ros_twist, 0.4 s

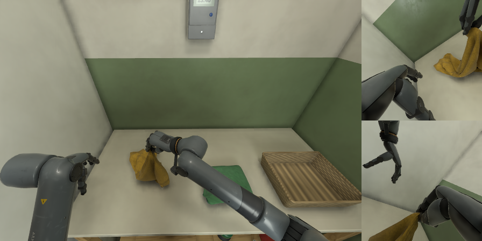R 537 132 1038, 29 50 -82, 40 72 57, 0, tips 14 41 124, 24 52 125, 6 45 123, -13 47 121. L 426 341 1023, 0 0 -100, -98 -18 0, 96, tips 17 13 122, 29 -106 123, 6 -107 125, -18 -107 121. Base. Head 0 37. Camera 137 0 1498, 80 0 -61, 0 -100 0

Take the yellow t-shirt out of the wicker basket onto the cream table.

right_twist: {linear: {x: -0.105, y: -0.050, z: -0.121}, angular: {x: -0.21, y: 0.11, z: 0.05}}
right_gripper: {position: 0.000}
right_thumb: {thumb_x: 0.000, thumb_y: 0.000, thumb_z: 0.000}
right_index: {index_x: 0.000, index_y: 0.000, index_z: 0.000}
right_middle: {middle_x: 0.000, middle_y: 0.000, middle_z: 0.000}
right_ring: {ring_x: 0.000, ring_y: 0.000, ring_z: 0.000}
left_twist: {linear: {x: 0.000, y: 0.000, z: 0.000}, angular: {x: 0.00, y: 0.00, z: 0.00}}
left_gripper: {position: 0.096}
left_thumb: {thumb_x: 0.000, thumb_y: 0.000, thumb_z: 0.000}
left_index: {index_x: 0.000, index_y: 0.000, index_z: 0.000}
left_middle: {middle_x: 0.000, middle_y: 0.000, middle_z: 0.000}
left_ring: {ring_x: 0.000, ring_y: 0.000, ring_z: 0.000}
cmd_vel: {linear: {x: 0.000, y: 0.000}, angular: {z: 0.000}}
head: {pan: 0.00, tilt: 0.00}
